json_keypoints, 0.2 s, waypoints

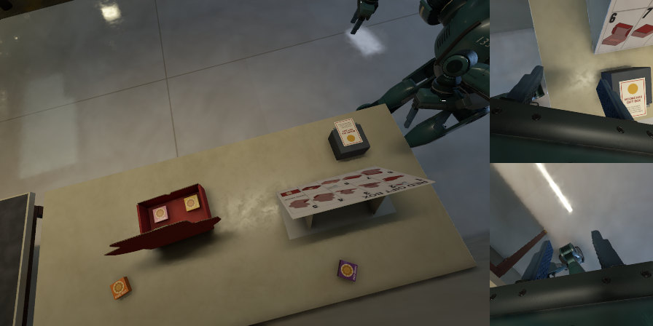R 344 -325 144, 16 -7 -98, -42 -91 0, 60. L 387 244 205, 17 37 -91, 91 -41 0, 82. Base. Camera 1012 499 962, -1 -38 -93, -96 27 -10
{"right": {"points": [324.9, -316.6, 262.0, 360.9, -288.9, 144.0, 327.3, -361.0, 143.6]}, "left": {"points": [367.6, 199.1, 315.0, 433.9, 223.1, 205.4, 340.9, 264.6, 205.5]}, "base": [0.0, 0.0, 0.000]}

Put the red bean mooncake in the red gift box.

{"right": {"points": [325.1, -316.8, 261.6, 361.0, -289.1, 143.6, 327.4, -361.2, 143.3]}, "left": {"points": [367.2, 198.9, 315.1, 433.7, 222.9, 205.6, 340.6, 264.4, 205.5]}, "base": [-1.9, 32.0, -0.076]}
